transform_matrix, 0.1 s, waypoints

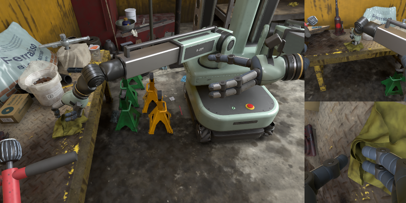R 400 -880 510, -2 -68 -73, -29 71 -64, 19, tips 0 -19 145, 12 17 147, -12 17 147. L 540 -370 759, -27 -95 -18, -96 28 0, 126, tips 0 75 145, 12 -74 147, -12 -74 147. Camera 916 -546 1024, -73 3 -68, 8 100 -4
right matrix: -0.957 -0.288 -0.020 0.400 -0.198 0.708 -0.678 -0.880 0.210 -0.645 -0.735 0.510; gripper: 0.019; thumb: 0.000 -0.019 0.145; index: 0.012 0.017 0.147; middle: -0.012 0.017 0.147
left matrix: -0.049 -0.961 -0.273 0.540 -0.170 0.278 -0.946 -0.370 0.984 0.000 -0.177 0.759; gripper: 0.126; thumb: 0.000 0.075 0.145; index: 0.012 -0.074 0.147; middle: -0.012 -0.074 0.147

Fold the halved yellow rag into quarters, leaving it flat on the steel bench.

right matrix: -0.962 -0.273 -0.022 0.400 -0.186 0.708 -0.681 -0.892 0.201 -0.651 -0.732 0.497
left matrix: -0.043 -0.962 -0.270 0.540 -0.175 0.274 -0.946 -0.370 0.984 0.006 -0.180 0.760
